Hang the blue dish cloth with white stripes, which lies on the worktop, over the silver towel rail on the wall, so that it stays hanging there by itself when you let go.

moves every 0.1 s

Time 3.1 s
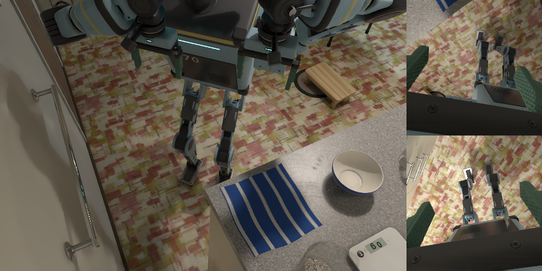C554 R467657414500600500406500534110e403637438 L535647394499600500406499533110e604610426

R500500500500500500497
R504503498498499500500e500498501
R510508495496497499491e500494503
R518514491493494498500e502490504
R526519487490492497492e504490503
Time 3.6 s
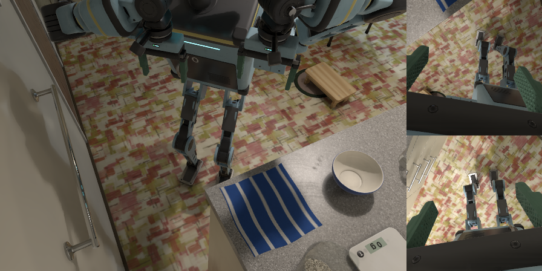C554 R473661411502600492404504528094e404635438 L535647394499600500406499533110e604610426

R531524485488491497500e508494499
R533526483486490497493
R534527483486490497500
R534527483486490496493
R535527483485490496500
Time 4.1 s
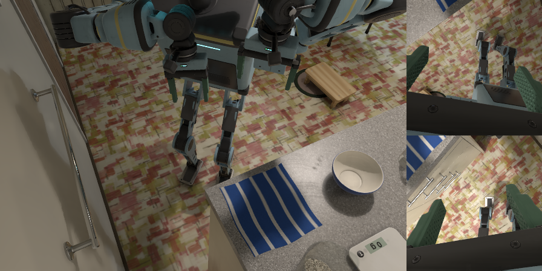C554 R490676401510594468401513507078e410637434 L535647394499600500406499533110e604610426

R535527483485490497492
R535528483485490498500
R535528484485490498493
R535529484485490498500
R535529484485491499493
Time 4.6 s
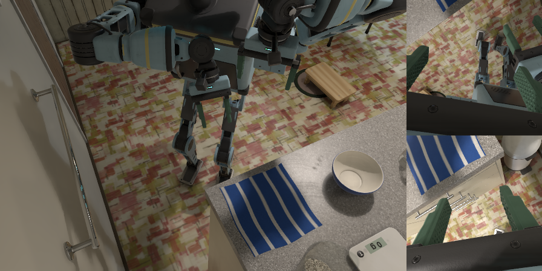C554 R507689393520583448402515487063e420645428 L535647394499600500406499533110e604610426

R534530484484492499500
R534530484484492500493
R533531484485492500500
R533532482485492500496
R530534481486493500500
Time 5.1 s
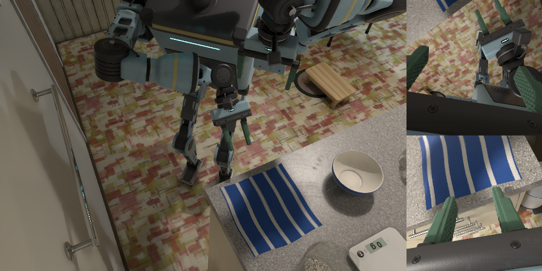C554 R527708382529565430406507467045e435655423 L535647394499600500406499533110e604610426

R527534480488494500500
R523533478490495500500e518543496
R518531477492497500500e511557499
R513528479494498500500e508554502
R509522483496499500503e506540504
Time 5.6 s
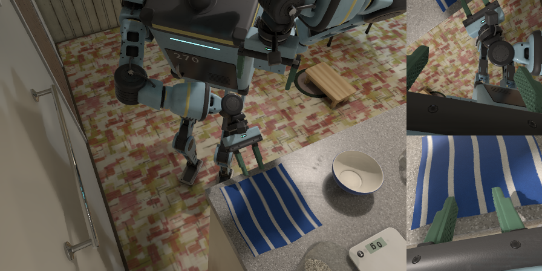C554 R537723372534554423408500460045e444678422 L535647394499600500406499533110e604610426

R504514490e504524503
R501505496e501510502
R500501499499500500496
hold
hold
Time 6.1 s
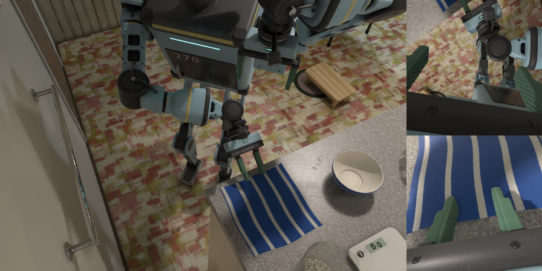C554 R538727369534553422409499460044e445684423 L535647394499600500406499533110e604610426

hold
R500501500
R501505497
R502507495
hold
R501499499
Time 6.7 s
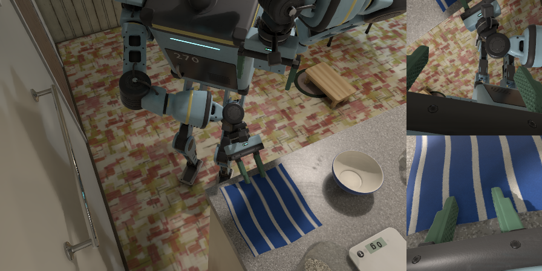C554 R538729368534553422408499460044e446685423 L535647394499600500406499533110e604610426

R500499500
R500501500
R500502500
R500501500
hold
hold
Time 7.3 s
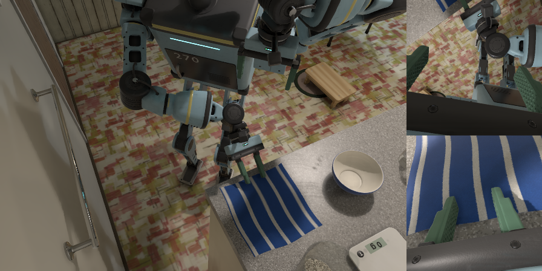C554 R538729368534553422409499460044e446685423 L535647394499600500406499533110e604610426

R500501500
hold
R500501500
R500501500
hold
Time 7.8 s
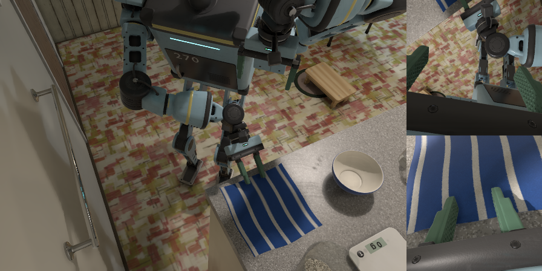C554 R538730368534553422409499460044e446685423 L535647394499600500406499533110e604610426

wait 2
R500501500
hold
R500501500
R500501500
hold
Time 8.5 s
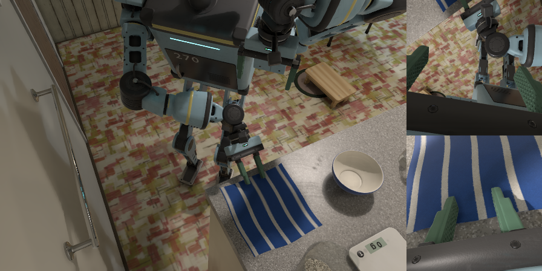C554 R538730368534553422409499460044e446686423 L535647394499600500406499533110e604610426

hold
hold
R500501500
hold
R500501500
R500501500
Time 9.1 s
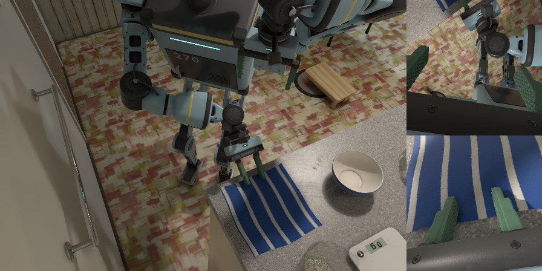C554 R538731368534553422409499460044e446686423 L535647394499600500406499533110e604610426

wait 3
R500501500
R500503500
hold
R500503500
hold
R500503500501500500500
hold
hold
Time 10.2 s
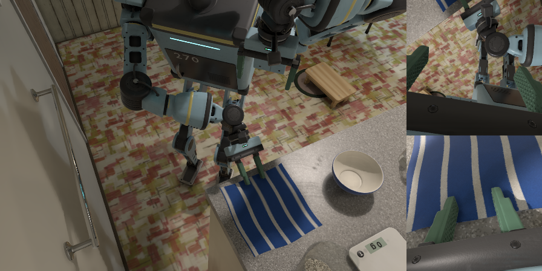C554 R538731368534552422409499460044e446686423 L535647394499600500406499533110e604610426

R500503500501500500490
hold
R500503500501500500490
hold
R500503500501500500490
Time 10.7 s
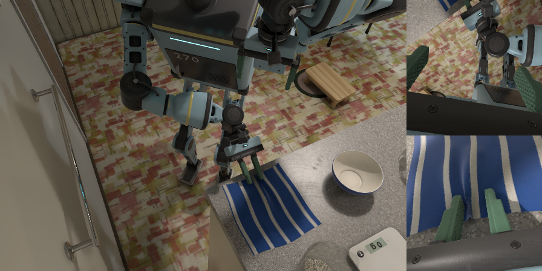C554 R538731368534552422409500460021e446686423 L535647394499600500406499533110e604610426

hold
R500504500501500500491
R500503500
R500503500501500500495
hold
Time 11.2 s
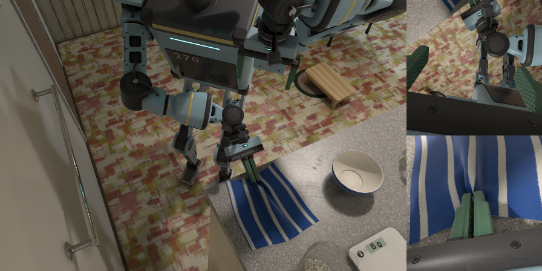C554 R539731368534552422409500460003e446686423 L535647394499600500406499533110e604610426

hold
R500504500
hold
R500503500
hold
hold
R500504500
hold
R500503500
hold
hold
R500504500
hold
R500503500
hold
R500504500
hold
hold
R500503500
hold
hold
R500504500
hold
R500503500
hold
hold
R500504500
hold
R500503500
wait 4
R500504500
hold
R500503500
hold
hold
R500504500
hold
R500503500
hold
hold
hold
R500504500
hold
R500503500
hold
hold
hold
R499491500
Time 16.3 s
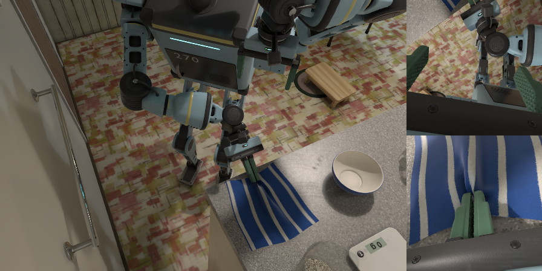C554 R538731368534553422409500460003e446686423 L535647394499600500406499533110e604610426

R497480500
R492466499502502501500
R486457499503504500500
R479452498505506500500
R473453498507508500500
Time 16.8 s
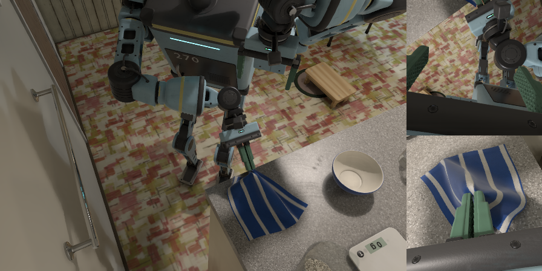C554 R531709367529557423406502466003e441674422 L535647394499600500406499533110e604610426

R469454498507510499500
R467456498507510499500
R464458498508512500500
R461461497508513500500e485480503
R457464497507514500500e483483504
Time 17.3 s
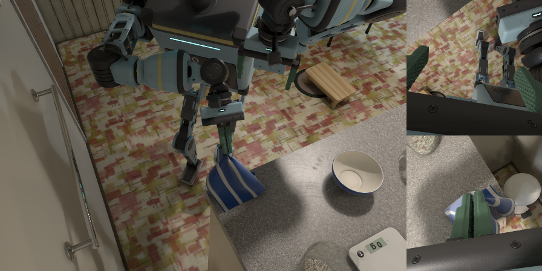C554 R511686367514567427401507488003e431660423 L535647394499600500406499533110e604610426

R453467497507516500500e480480506
R451470497507517500500e481479507
R449473497507518500500e482483507
R448474497506518501500
R448475497505518501500
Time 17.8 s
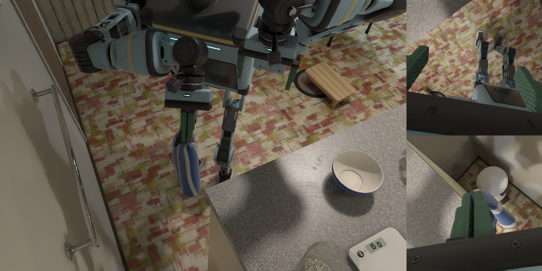C554 R484670366491576435402507520003e420650426 L535647394499600500406499533110e604610426

R448474497504519501500
R448474497503519502500e485475513
R448475497503518502500e486466517
R447474497502519503500e488462521
R448474498500519503500e491466520
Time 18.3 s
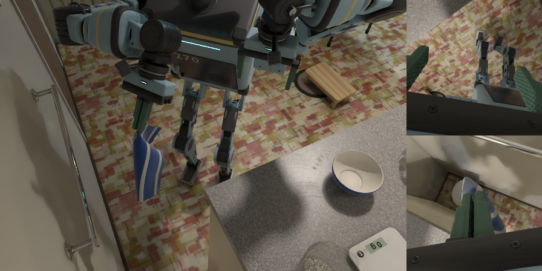C554 R458658365470578445414503550003e412635435 L535647394499600500406499533110e604610426

R448476498500518503500e492474518
R448478497500517503500e493479516
R448482497499516504500
R448485497498516504500
R449489498498514504500
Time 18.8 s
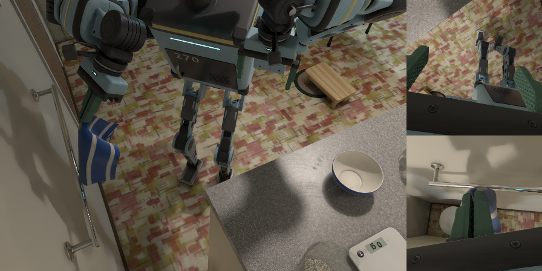C554 R429647364450575457434499575003e407626442 L535647394499600500406499533110e604610426

R450492498498513504500
R451494498497512504500
R453497498497511504500
R455499498497510503500
R462500498498508503500
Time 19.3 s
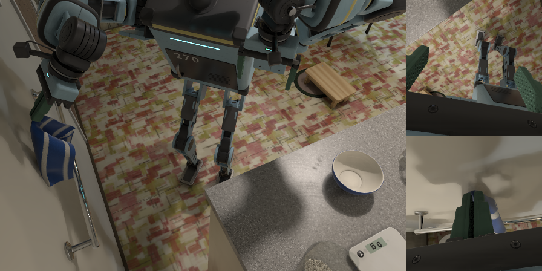C554 R401644363436569467454500589003e401627445 L535647394499600500406499533110e604610426

R472500499498505503500
R486500499499503502500
hold
R501500500
hold
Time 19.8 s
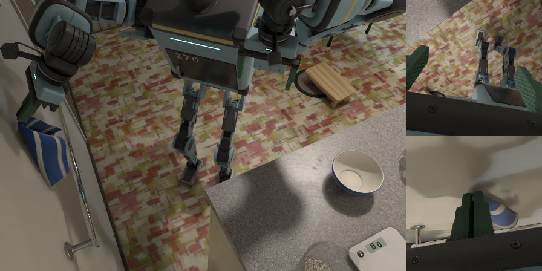C554 R396644363433567469457499590003e399627446 L535647394499600500406499533110e604610426

hold
hold
hold
hold
hold
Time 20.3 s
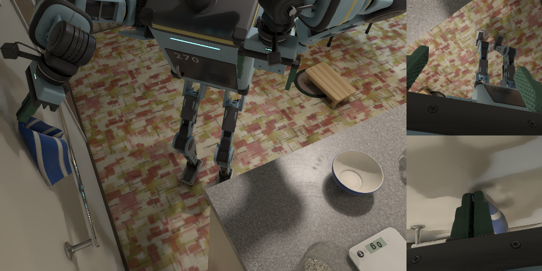C554 R396644363433567469457499590003e399627446 L535647394499600500406499533110e604610426

hold
hold
hold
hold
hold
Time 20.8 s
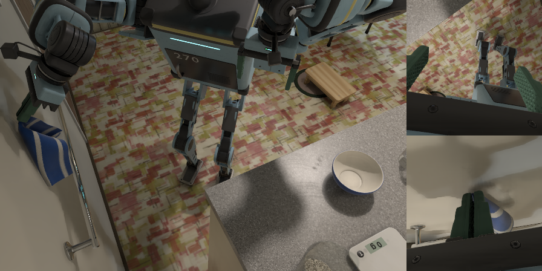C554 R396644363433567469457499590003e399627446 L535647394499600500406499533110e604610426

hold
hold
hold
hold
hold
